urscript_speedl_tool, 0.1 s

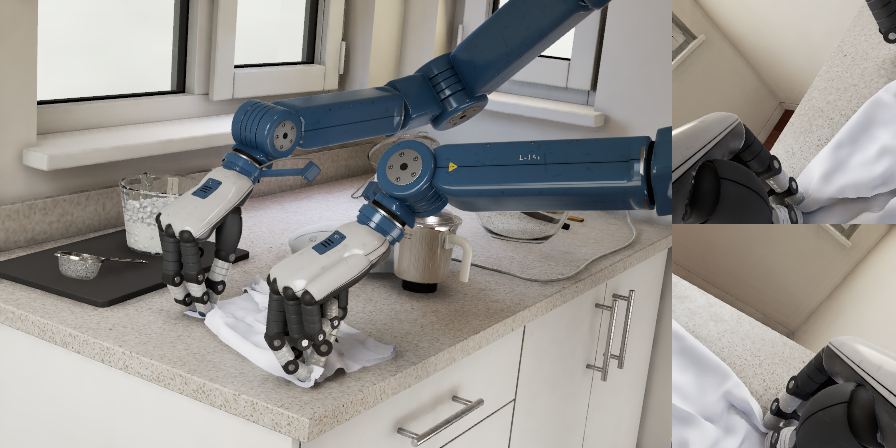R -158 510 1508, 1 100 1, -73 2 -68, 0, tips 21 55 178, 34 71 178, 9 72 179, -15 61 80, -31 59 72. L 1 510 1292, 1 100 1, 93 -1 38, 0, tips 21 -55 178, 34 -71 178, 9 -73 179, -14 -61 79, -31 -60 72. Camera 532, 2 24 97, 100 -8 0

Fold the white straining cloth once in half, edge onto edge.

speedl(in_tool([0.000, 0.000, 0.000, 0.00, 0.00, 0.00]), a=5) # right
rq_move(255) # right
set_thumb([0.000, 0.000, 0.000]) # right
set_index([0.000, 0.000, 0.000]) # right
set_middle([0.000, 0.000, 0.000]) # right
set_ring([0.000, 0.000, 0.000]) # right
set_little([0.000, 0.000, 0.000]) # right
speedl(in_tool([0.000, 0.000, 0.000, 0.00, 0.00, 0.00]), a=5) # left
rq_move(255) # left
set_thumb([0.000, 0.000, 0.000]) # left
set_index([0.000, 0.000, 0.000]) # left
set_middle([0.000, 0.000, 0.000]) # left
set_ring([0.000, 0.000, 0.000]) # left
set_little([0.000, 0.000, 0.000]) # left
